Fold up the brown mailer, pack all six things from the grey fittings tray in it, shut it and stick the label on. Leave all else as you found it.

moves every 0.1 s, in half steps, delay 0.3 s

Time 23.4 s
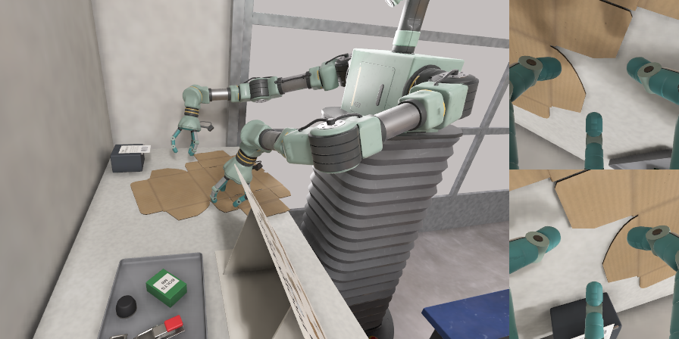C527 R436628529491593464477463410067t500458646i535521647m465521647e511563559 L486628445464593510590538477066t500541647i535480647m464479647e547554383

R506498500 L504500500516458495500
R508502501 L504504500533414491500
R508504503 L506508498547378488500
R506504504 L508508497553366488500e524572504
R506504504 L508508497553364488500e523566506
R506504502 L508508499553362488500e515544507
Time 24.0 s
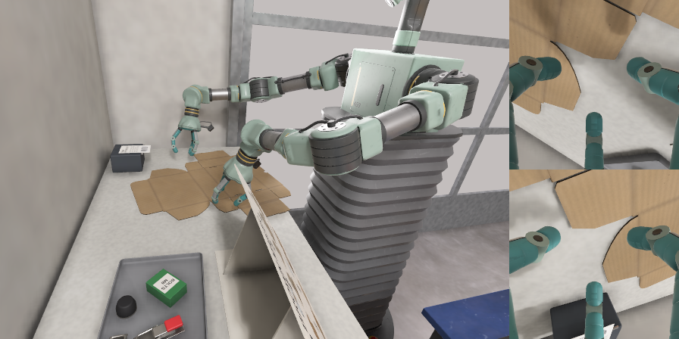C527 R436628529491593464477463410067t500458646i535521647m465521647e511563560 L487628445464593509593537496066t500541647i535480647m464479647e547556383

R506506502 L506508500553362488500e509530507
R506506504 L506506500555362488500e504518506
R506506504 L506508500555362488500e504514504
R508508503 L506510498551370488500e504512504
R510514501 L506516500537406491500e503516508
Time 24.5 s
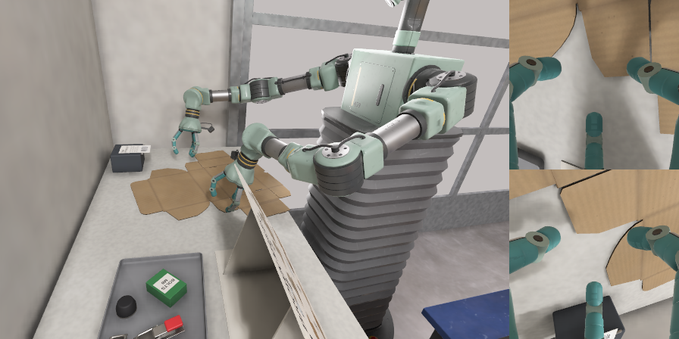C527 R436630530491593464477463410067t500458646i535521647m465521647e512564560 L487630444464593509554513583066t500541647i535480647m464479647e551567383

R510524499498500502500 L506524502522446494500e503518510
R512526499 L506528506e501516512
R512524499 L506526506e499512512
R518514497 L507518512e493502513
R526506496 L510508519e489496515
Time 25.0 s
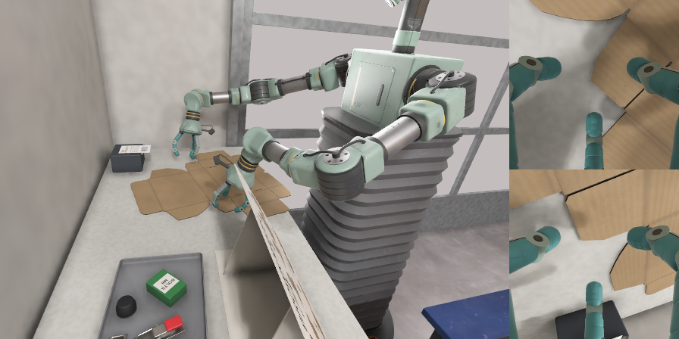C527 R437633530491593464477463410067t500458646i535521647m465521647e512566559 L488633444464593510479482596066t500541647i535480647m464479647e552570383

R534504493 L510504525e487496517
R536502493 L510502529
R538502503 L510502523m495500501
R545502511t500497501 L511500517m494500502
R552502522500502498500t500496501e538520549 L515500511500502502500m493500502
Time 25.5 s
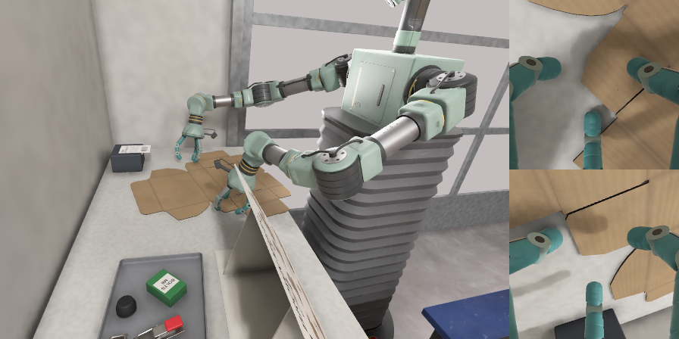C527 R440636530490593464478462410065t500461646i535521647m465521647e515569563 L489637447464593509476481595064t500541647i535480647m468479646e551570385

R563500531498504498500 L517500511500504502500m492500502
R571500539498506498500t500494502 L521502512500506500500m491500502
R580500544500508500500t500493502 L523502514500508500500m491500502
R586500546500510500500t500492502 L525502518500512500500m490499502
R590502547500512498500t500492501 L526502520500514500500m489498502
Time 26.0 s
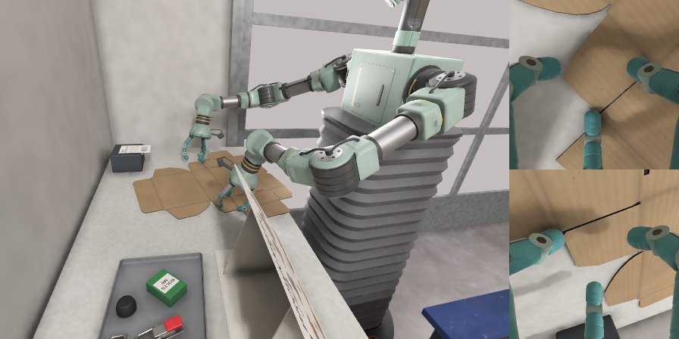C527 R448636532490593464477462410064t500462646i535521647m465521647e522572573 L491636451464593510477481595064t500541647i535480647m468480646e550570387

R594502545500516498500t500492501 L527502518500516500500m489498501
R595504535500518498500t500492501 L529502512500516500500m488497501
R589504503498518498500t500492501 L533502485500518500500m488497501
R576504468498516498500t500492501 L537504455500516500500m488497501
R559504437498514498500t500492501 L537504429502514500500m488495501
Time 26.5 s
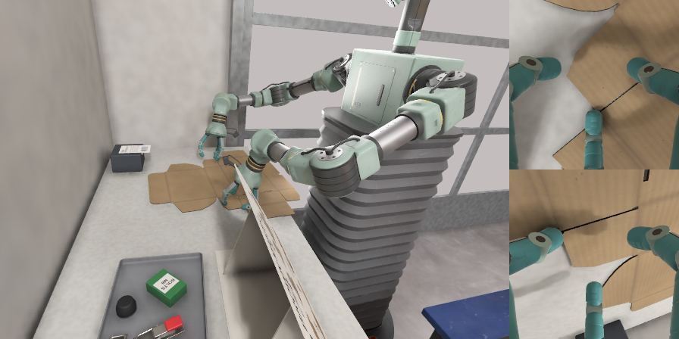C527 R464636541487593465470462412065t500460647i535521647m465521647e536573590 L495636454465593512484481597064t500541647i535480647m467481646e550570387

R546504418498512498500 L534504417502512500500
R535506413498512498500 L532504415500512498500m490493502
R530508417498510498500 L528506422500512498500m490492502
R522508428498510498500t500498501 L525506432500512500500
R519508440496510498500t500499500 L520506442500510500500m491491502
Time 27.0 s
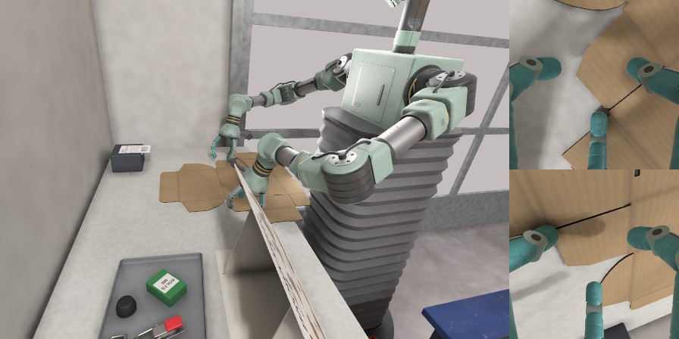C527 R477636537483593467461463416068t500456647i535521647m465521647e544573597 L501636447466593516495481598066t500541647i535480647m463485646e556569377

R515508459t500501500 L515506461m491489502
Lm491488502
Rt500501501 Lm492487502
Rt500501501 Lm492486502
Rt500502501 Lm492486502
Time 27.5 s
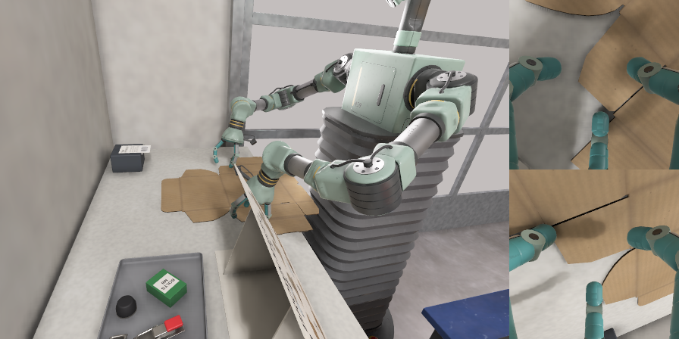C527 R480636524482593468455463418069t500455646i535521647m465521647e541578592 L505636435468593519501481598066t500541647i535480647m462486646e563567367

Rt500502501 Lm492485502
R503506492498502500500 Lm492484502
Rt500501501 Lm492483501
Lm492483501
Lm492484501
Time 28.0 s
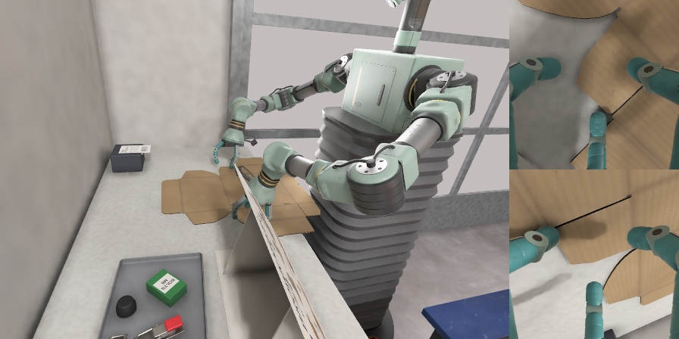C527 R481636523482593468455463419067t500458647i535521647m465521647e541578591 L505636434468593519502480598066t500541647i535480647m463483646e564567367

hold
hold
R504506498 L500508496498502502500 B500500502
R502506506498502500500t500499500 L494508502498504502500 B499501505
R503506516498504500500 L489508509498506502500m491488501 B498502509
R504506524498506500500 L485508517500508500500 B497502512
